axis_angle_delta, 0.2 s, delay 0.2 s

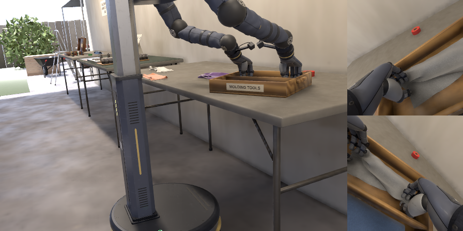R 529 -222 825, -4 6 -100, 86 51 0, 10, tips 15 36 123, 21 61 124, 4 62 125, -12 58 121, -27 60 109. L 462 -27 825, 10 -2 -99, -86 -51 -8, 20, tips 15 -30 124, 21 -64 125, 4 -65 125, -13 -63 122, -27 -64 110. Base. Camera -379 -1415 1086, 30 92 -25, 94 -33 -8

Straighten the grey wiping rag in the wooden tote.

right position: 0.1 0.1 0.0; gripper: 0.0; thumb: 0.1 1.3 -0.4; index: 0.0 -0.6 -0.2; middle: 0.0 -0.4 -0.1; ring: 0.0 -0.1 0.0; little: 0.0 0.0 0.0
left position: 0.3 0.3 -0.1; rotation: -0.17 0.98 0.11 0.2; gripper: 0.1; thumb: 0.0 -0.9 -0.2; index: 0.0 0.6 -0.1; middle: 0.1 0.5 -0.2; ring: 0.0 0.4 0.0; little: 0.0 0.3 0.0
base: 0.0 0.0 0.0
